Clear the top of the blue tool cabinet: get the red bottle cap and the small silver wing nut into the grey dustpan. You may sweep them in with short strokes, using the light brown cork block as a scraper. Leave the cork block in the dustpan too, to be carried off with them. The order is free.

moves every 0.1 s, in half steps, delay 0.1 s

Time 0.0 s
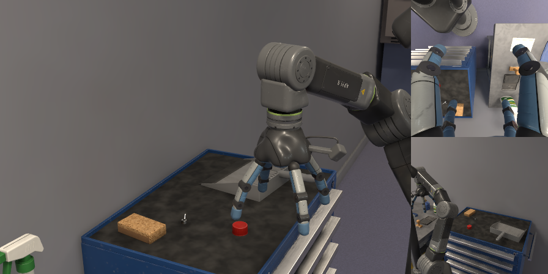C520 R534611461500600500405500469150t500414647i586500647m500586647r414500647e597588514

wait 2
R499500502500502500500
R497502501500506500500
R493504503500512500500
R491506504500516500500
R490508506500522500500
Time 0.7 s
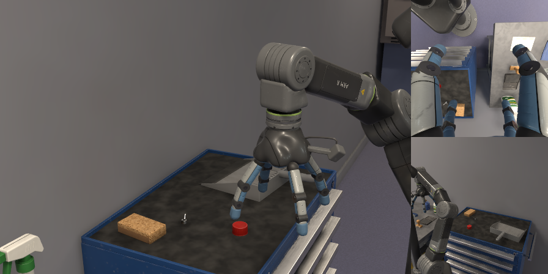C520 R534611461500600500404500473150t500414647i586500647m500586647r414500647e597588514

R487510506502528501500
R485514510503532499500e494502499
R482516510503538499500e491504499
R478516513501542498500e490506501
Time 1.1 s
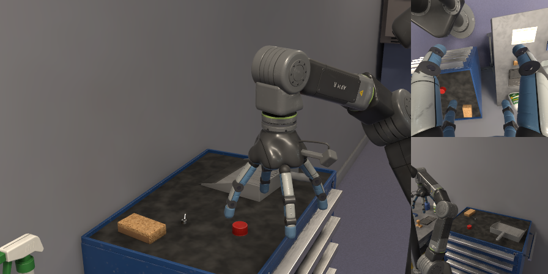C520 R532613462500600501401500489150t500414647i586500647m500586647r414500647e597588513

R476518513502548501500e494502499
R475520515502552501500e495502497
R474522517503556502500e495502497
R473522519503560502500
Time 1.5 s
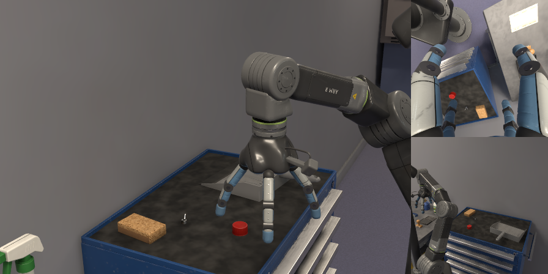C520 R528616465501600502402500517150t500414647i586500647m500586647r414500647e596588513

R471524522503564502500
R470524524503568502500
R470526527503572502500e492502498
R469528528505576503500e492504498
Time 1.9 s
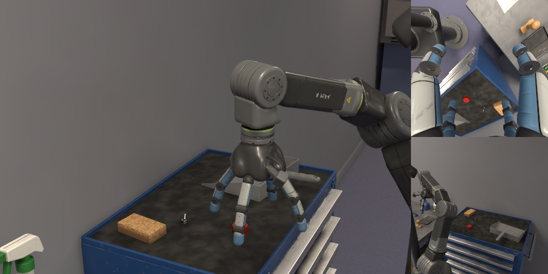C520 R523620468501600504415499552150t500414647i586500647m500586647r414500647e595588512

R467530532504578505500e491504499
R466530533506580506500
R467528536506584506500
R466528538506586506500
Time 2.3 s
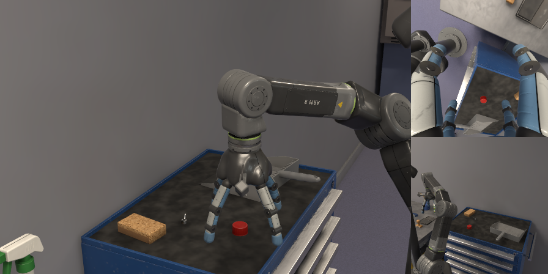C520 R517625474501600506447495585150t500414647i586500647m500586647r414500647e593589511

R467528541507588509500
R467530543507590509500
R469530544507590511500
R469528549507592511500
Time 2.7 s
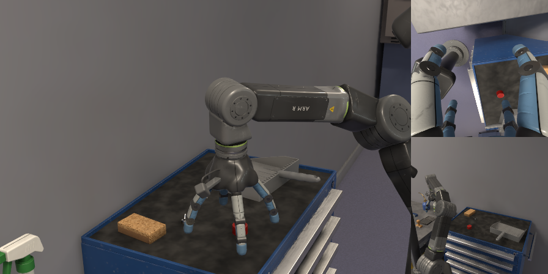C520 R511630480501600509496491599150t500414647i586500647m500586647r414500647e592589510

R470528550509592512500
R472526551508592514500
R474526552508592514500
R475524555509592517500
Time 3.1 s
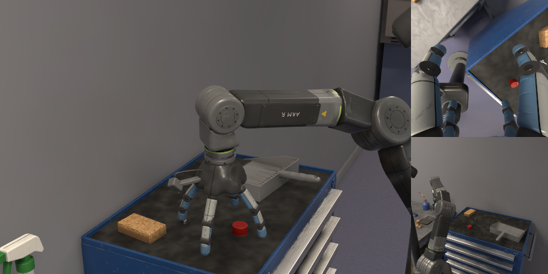C520 R506635489500599514549488587150t500414647i586500647m500586647r414500647e591590510

R476522556509592517500
R478520557509590517500
R481520556508588518500
R481518556508586518500
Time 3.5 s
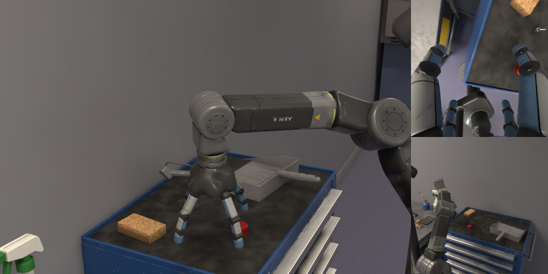C520 R502638498500598519587491549150t500414647i586500647m500586647r414500647e590590509

R483518555509584520500
R483514555509582520500
R486514555509580520500
R488512556508578521500e498500492
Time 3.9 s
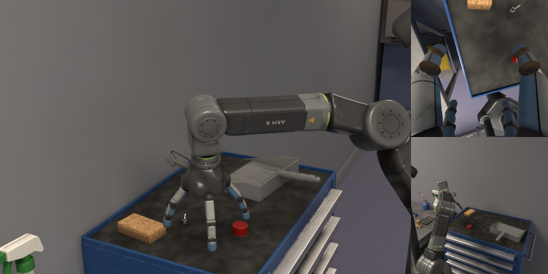C520 R499641508499597524600501502150t500414647i586500647m500586647r414500647e589591509

R489510554508574521500
R491508550508570521500
R492506549508568521500
R493506547507564520500
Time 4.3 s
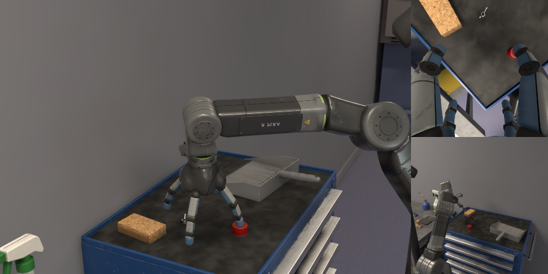C520 R497643517499596529591513460150t500414647i586500647m500586647r414500647e589591508

R494504545507560520500
R496504542507554520500
R498502538508550518500
R499502537507546516500e501498491
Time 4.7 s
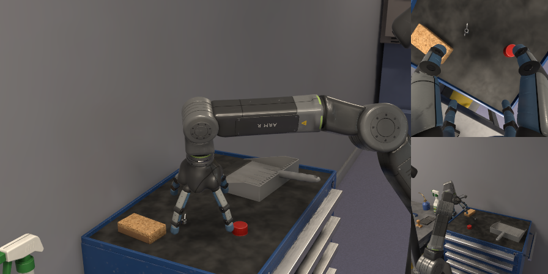C520 R496644525498594533569525432150t500414647i586500647m500586647r414500647e589591508

R498500534505542515500
R499500530505538515500
R499500525503534514500
R498500522505528512500
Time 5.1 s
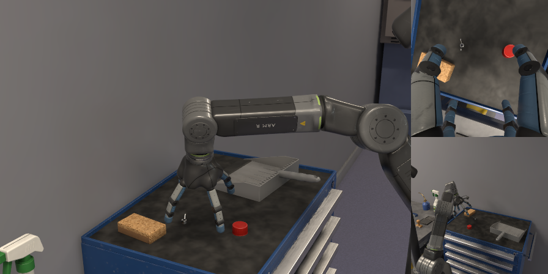C520 R496644530498593536548533419150t500414647i586500647m500586647r414500647e589591507

R499500521504524509500
R500500516503518507500
R500500512501514505500
hold
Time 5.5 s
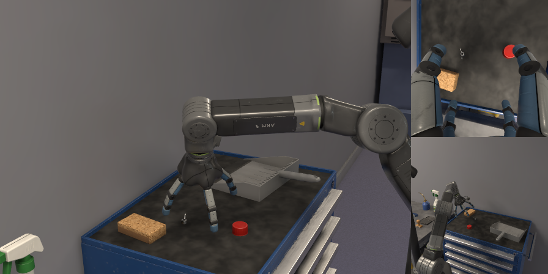C520 R496644534498592538534536413150t500414647i586500647m500586647r414500647e588591507

R501500503501504503500
hold
hold
hold
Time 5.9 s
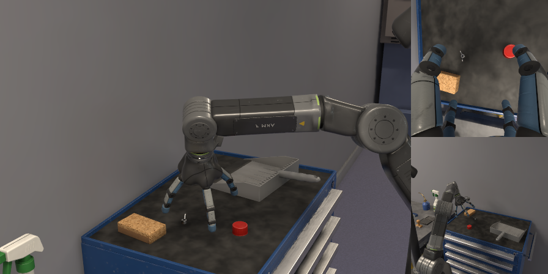C520 R496644534498592539532537413150t500414647i586500647m500586647r414500647e589591507

R487512525502486492500t500504500i496500500m500496500r504500500
R474524547505474487500t500510500i490500500m500490500r510500500
R465534567507464481500t500512500i489500500m500489500r511500500
R464534569510460480500t500510500i489500500m500489500r511500500
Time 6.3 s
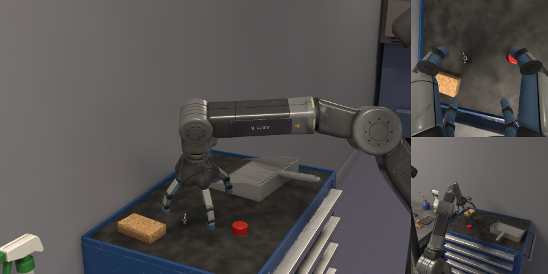C520 R493646540499591540544537418137t500424647i576500647m500576647r424500647e585594510

R463532571512458479500t500507500i489500500m500489500r511500500
R460530572514458480500t500505500i489500500m500489500r511500500
R463526566515460483500t500505500i489500500m500489500r511500500
R468524558513466487500t500506500i489500500m500489500r511500500
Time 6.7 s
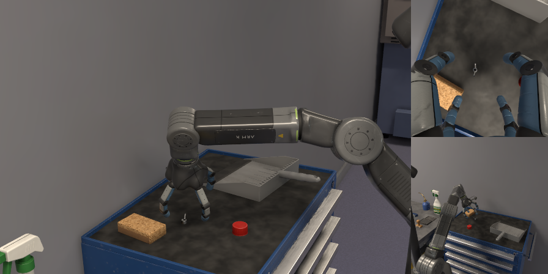C520 R486652552499589547566535434116t500432647i564500647m500564647r436500647e578602514

R480516537510476492500t500507500i489500500m500489500r511500500
Rt500508500i489500500m500489500r511500500
R497502505t500509500i489500500m500489500r511500500
Rt500509500i488500500m500488500r512500500
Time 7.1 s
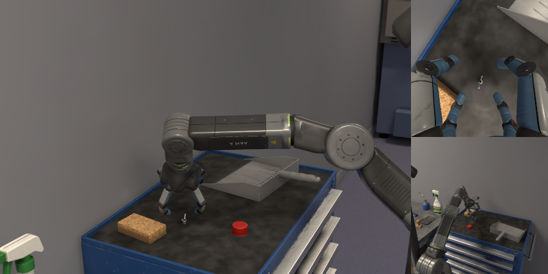C520 R484654557497587550574535443093t500441647i551500647m500551647r449500647e576604515

Rt500509500i488500500m500488500r512500500
R500500500t500509500i487500500m500487500r513500500
Rt500512499i487500499m500487499r513500499
Rt500512499i487500499m500487499r513500499
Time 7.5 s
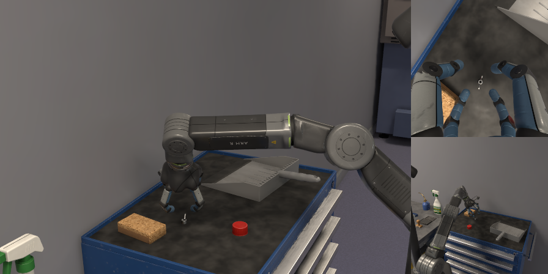C520 R484654557497587550574536443067t500453647i536500647m500536647r464500647e576604515

Rt500512500i488500500m500488500r512500500
Rt500512500i495500500m500495500r505500500
Rt500511500i496500500m500496500r504500500
Rt500504500i497500499m500497499r503500499
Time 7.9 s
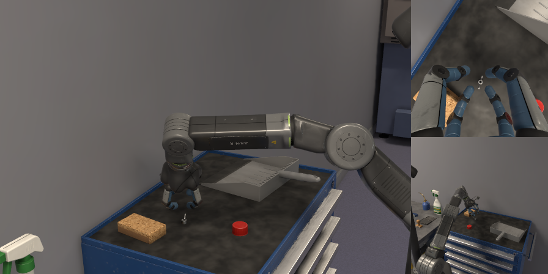C520 R484654557497587550574536442042t500469647i526500647m500526647r474500647e576604515

Rt500505497i487500495m500487495r513500495
Rt500512495i478500490m500478490r522500490
R501502503t500503501i502500501m500502501r498500501
R501508505
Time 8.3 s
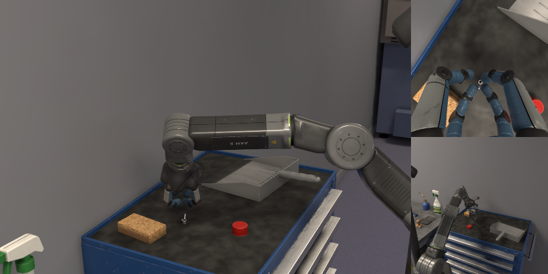C520 R484654557497587550574536442018t500478644i512500641m500512641r488500641e576604515

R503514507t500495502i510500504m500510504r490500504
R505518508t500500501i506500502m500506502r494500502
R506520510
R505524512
